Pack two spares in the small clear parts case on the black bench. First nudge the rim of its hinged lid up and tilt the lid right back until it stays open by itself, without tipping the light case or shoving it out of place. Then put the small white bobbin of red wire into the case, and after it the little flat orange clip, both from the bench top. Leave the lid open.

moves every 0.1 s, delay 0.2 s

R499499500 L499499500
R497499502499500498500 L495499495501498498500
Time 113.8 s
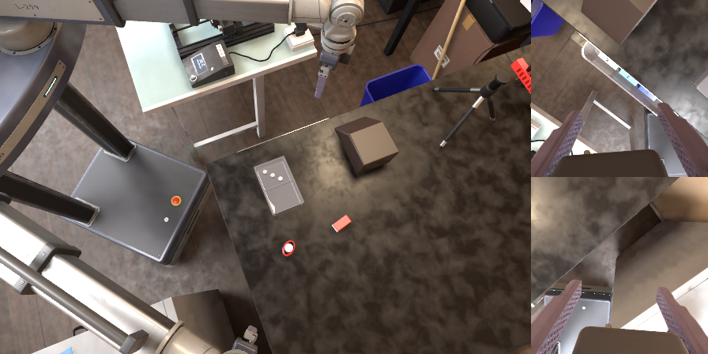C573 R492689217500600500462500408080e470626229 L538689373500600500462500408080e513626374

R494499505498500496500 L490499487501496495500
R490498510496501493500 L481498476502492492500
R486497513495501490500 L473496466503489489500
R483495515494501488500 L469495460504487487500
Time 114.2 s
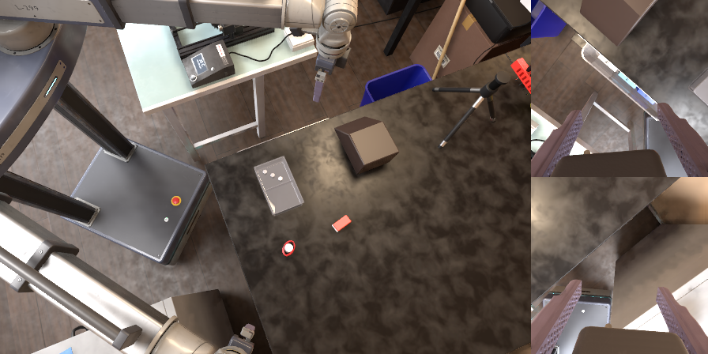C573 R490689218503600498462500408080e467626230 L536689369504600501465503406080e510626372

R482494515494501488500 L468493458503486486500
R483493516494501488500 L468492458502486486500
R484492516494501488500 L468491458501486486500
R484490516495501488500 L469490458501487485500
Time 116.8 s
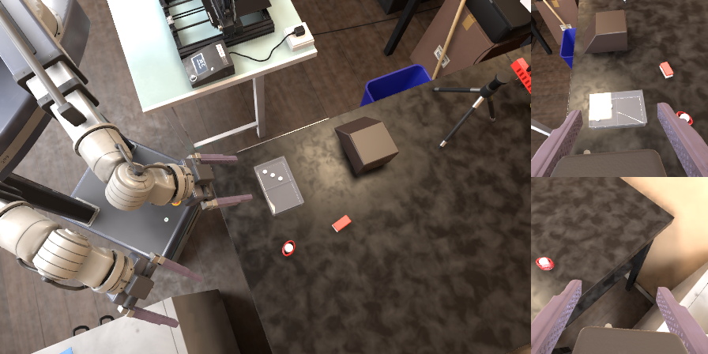C573 R465678241561574470456500410080e405633271 L489676304565571527538500408080e433633306

R500529500e503524499 L500529501e503524501
R500527500e501524499 L500527500e501524500
R500527500e501524500 L500527500e501524500
R500526501e500524500 L500526500e501524500
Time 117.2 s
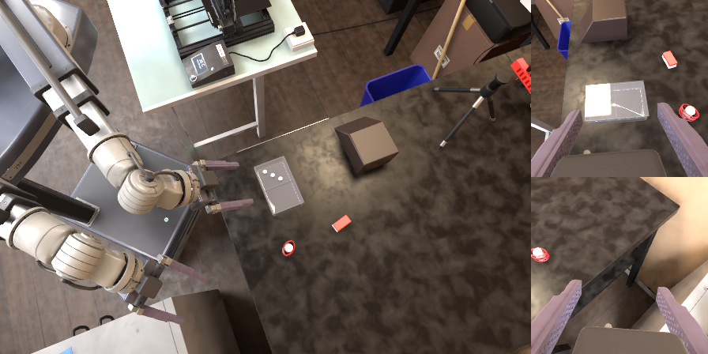C573 R465688241559575471456500410080e405641271 L489686304564572527538500408080e433641306

R500526501e500524500 L500526500e500524500
R500526500e500524500 L500526500e500524500
R500526500e500524500 L500526500e500524500
R500527500e501524499 L500527501e501524501
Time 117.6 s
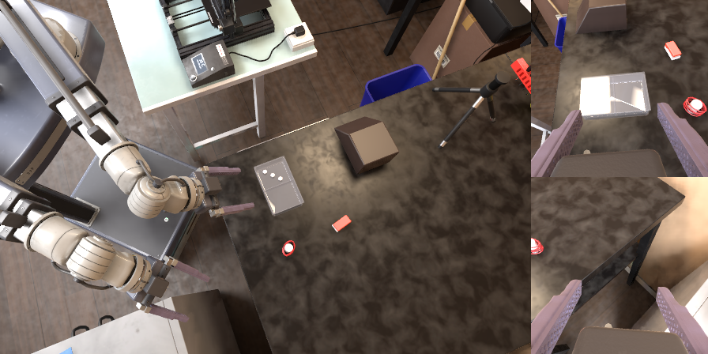C573 R465698241559575471456500410080e405651271 L489696304564572527538500408080e433651306

R500526501e500524500 L500526501e501524501
R500527501e501524500 L500527501e501524500
R500527500e501524500 L500527500e501524500
R500527500e500524499 L500527500e501524500
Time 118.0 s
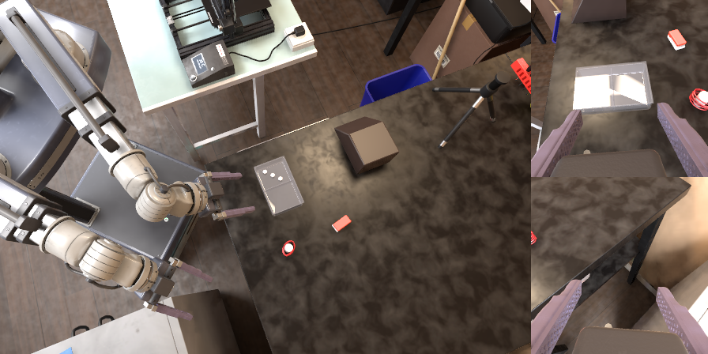C573 R465709241560575471456500410080e405663271 L489707304564572527538500408080e433663306

R500526500e500524500 L500526500e500524500
R500526501e500524500 L500526500e500524500
R500526500e500524500 L500526500e500524500
R500523500e499524500 L500524500e499524500
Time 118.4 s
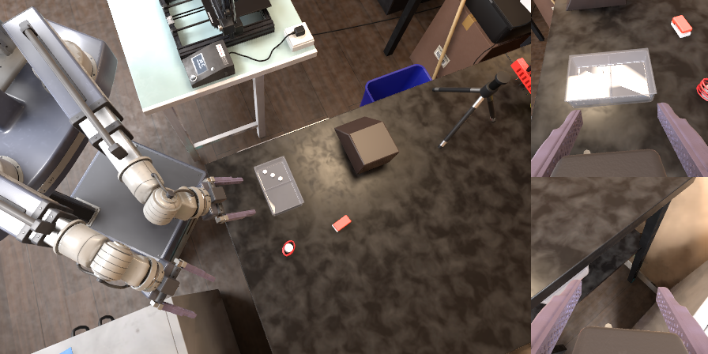C573 R465719241560575471456500410080e405673271 L489717304564572527538500408080e433673306

R500519500e497522501 L500519501e497522500
R500513501e497516501 L500513501e498516500
hold
R500500500 L500500500
